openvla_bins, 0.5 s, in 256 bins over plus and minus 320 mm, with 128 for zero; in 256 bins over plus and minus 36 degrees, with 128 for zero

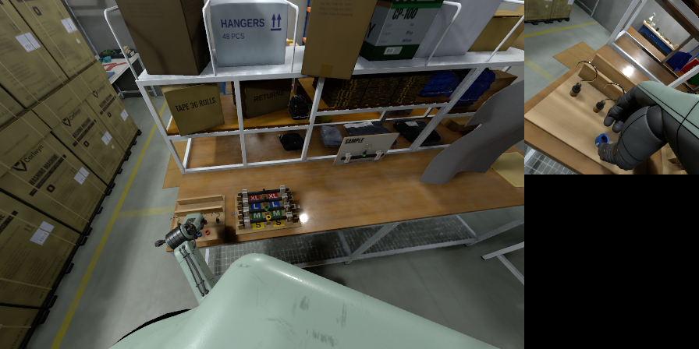R -325 282 886, 0 66 75, -12 -75 65, 29, tips 20 32 148, 30 80 150, 8 81 150, -13 49 79. Base. Head -69 49. Camera 911, 0 -66 -75

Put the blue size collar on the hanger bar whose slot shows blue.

129 133 137 128 128 128 41 128 130 128 128 126 128 128 125 128 128 128 128 128 128 128 128 128
